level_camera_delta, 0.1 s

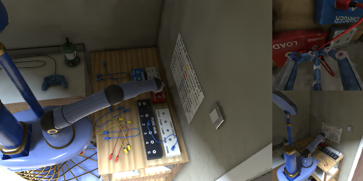R 195 1241 875, 16 84 52, 25 -54 80, 4, tips 0 -4 142, 12 4 144, -12 5 144. Base. Camera 2098, 3 83 56, 100 -4 0

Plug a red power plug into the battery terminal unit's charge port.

R500503500500500500497t500511493i480491487m520491487 B500500500
